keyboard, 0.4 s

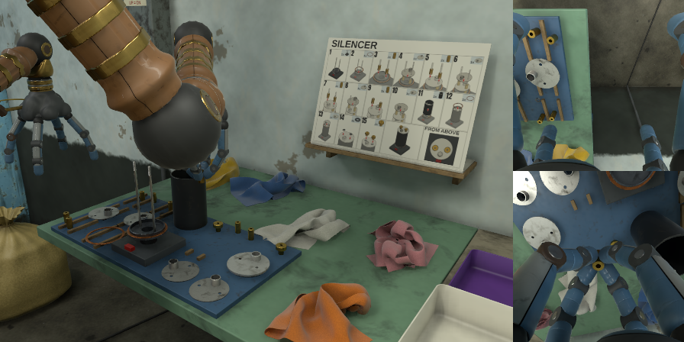R -127 338 955, 1 100 1, 22 -1 98, 10, tips 0 -15 178, 14 0 179, 0 15 179, -15 0 179. L -559 369 1162, 0 100 0, -99 0 -12, 195, tips 0 110 179, 110 0 179, 0 -110 179, -110 0 179. Base. Camera 540, 0 33 94, 100 0 0

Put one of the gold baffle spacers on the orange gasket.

R> a73 r48 s20 q13 x10
